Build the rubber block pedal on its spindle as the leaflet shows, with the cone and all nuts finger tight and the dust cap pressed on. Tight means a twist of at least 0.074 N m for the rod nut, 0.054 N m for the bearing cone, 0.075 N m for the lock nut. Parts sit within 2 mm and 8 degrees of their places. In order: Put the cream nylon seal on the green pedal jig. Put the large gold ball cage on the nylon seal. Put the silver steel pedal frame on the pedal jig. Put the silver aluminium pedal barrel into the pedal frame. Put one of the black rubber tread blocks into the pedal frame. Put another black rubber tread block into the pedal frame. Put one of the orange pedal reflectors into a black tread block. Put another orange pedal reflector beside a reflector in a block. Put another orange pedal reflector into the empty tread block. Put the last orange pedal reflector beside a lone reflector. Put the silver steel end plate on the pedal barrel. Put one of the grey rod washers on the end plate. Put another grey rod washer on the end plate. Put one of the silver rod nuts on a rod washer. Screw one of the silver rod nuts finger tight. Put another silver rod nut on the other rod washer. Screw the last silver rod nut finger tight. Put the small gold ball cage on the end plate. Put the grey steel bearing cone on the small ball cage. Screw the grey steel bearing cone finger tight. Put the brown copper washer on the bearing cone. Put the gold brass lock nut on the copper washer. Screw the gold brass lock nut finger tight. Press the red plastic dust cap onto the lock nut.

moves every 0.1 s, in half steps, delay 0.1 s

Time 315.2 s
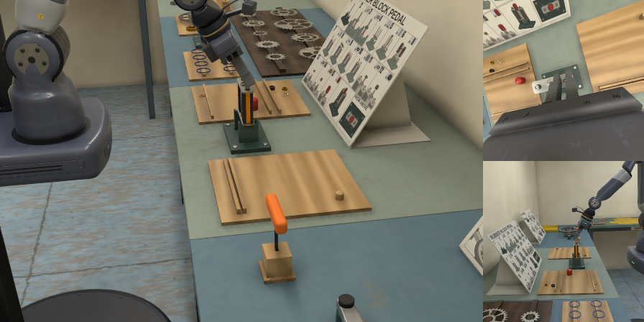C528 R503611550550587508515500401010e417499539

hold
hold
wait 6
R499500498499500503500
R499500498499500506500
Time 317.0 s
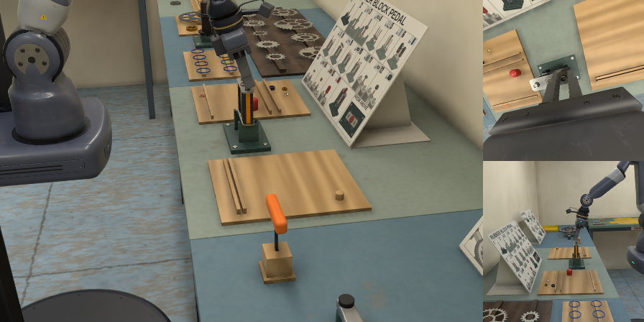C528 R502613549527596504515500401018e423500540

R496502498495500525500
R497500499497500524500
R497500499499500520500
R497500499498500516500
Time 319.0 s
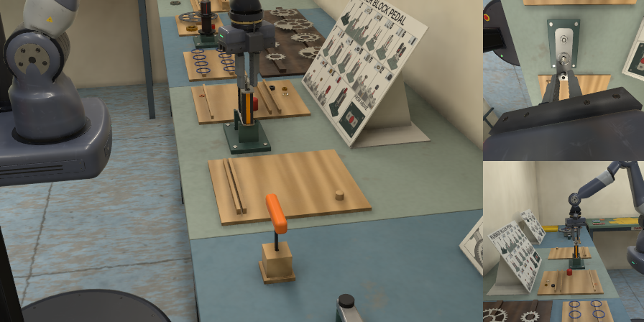C528 R501613549500600500586500551018e433504541

R497498499500424500500
R497498499502446499500
R499498498502470499500
hold
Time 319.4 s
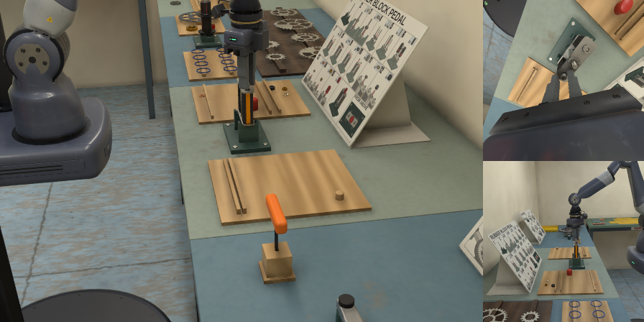C528 R501613549500600500548500588018e433504541

hold
hold
hold
R500500500
R501500502500500500496
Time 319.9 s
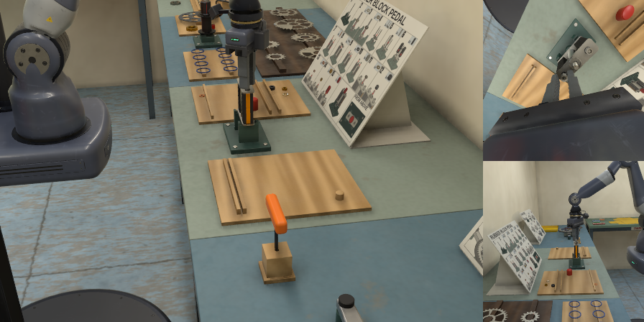C528 R501613549500600500540500592018e433504541

hold
R499500498500500500496
hold
R497500499500500500497
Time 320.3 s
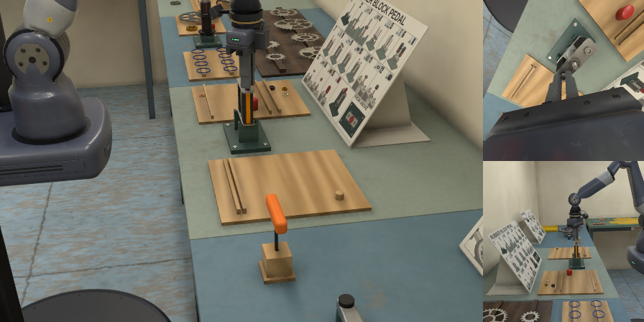C528 R501613549500600500540500592010e433504541

hold
hold
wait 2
R499502498
R499504498500504500500
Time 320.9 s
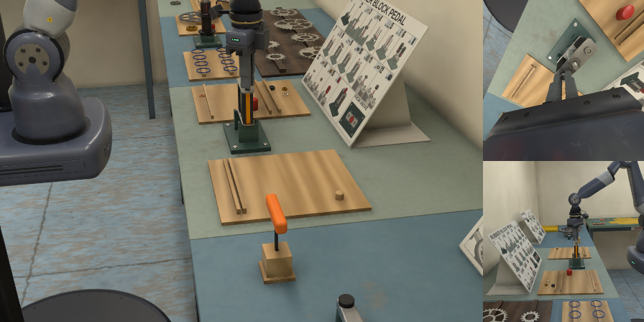C528 R501613549500600500540500592009e433504541

R499504498500522500500
R499506498500546500500
R499506498500574500500
R498504501500596500500
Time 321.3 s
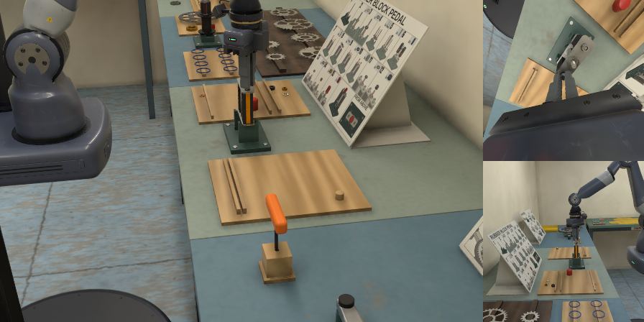C528 R501613549500600500556500583009e433504541

R498504501500604500500
R498504501500608500500
R500504500500606500500
R501504502500608500500
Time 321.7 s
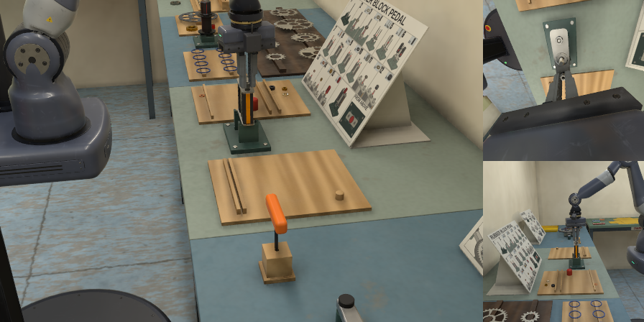C528 R501613549500600499597500523009e433504541

R501504502500608500500
R501504502502608499500
R501504502502606499500
R500504500502606499500
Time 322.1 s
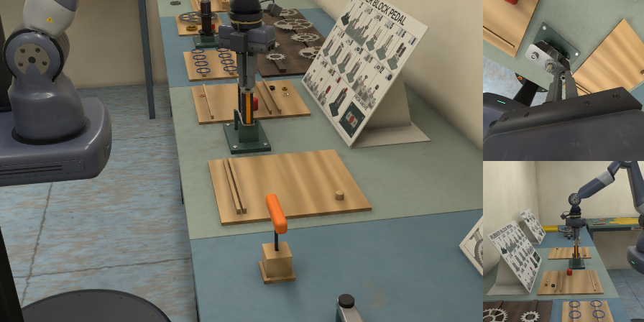C528 R501613549500600499583500445009e434504541

R500504500500608500500
R500504500500608500500
R502502499500606500500
R502502499502606499500
